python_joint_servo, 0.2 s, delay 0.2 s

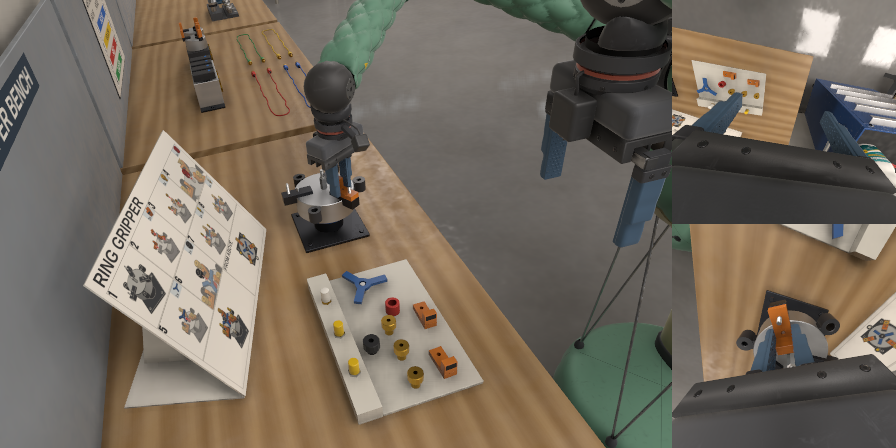R joints 119 38 -121 99 -70 76 -71, 806 -187 123, 0 0 -100, 84 55 0, 22. L joints 140 54 -115 109 121 -97 51, 655 302 376, 0 0 -100, 0 100 0, 110. Torso joints 551. Camera 964 657 686, -13 -78 -61, -97 24 -10
right.servo_j([2.071, 0.664, -2.103, 1.726, -1.216, 1.318, -1.237])
right.gripper.move(0.022)
left.servo_j([2.437, 0.942, -1.999, 1.895, 2.115, -1.702, 0.881])
left.gripper.move(0.110)
torso.move(0.551)

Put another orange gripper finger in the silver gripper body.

right.servo_j([2.070, 0.665, -2.104, 1.727, -1.216, 1.317, -1.236])
right.gripper.move(0.037)
left.servo_j([2.438, 0.943, -1.998, 1.896, 2.115, -1.702, 0.882])
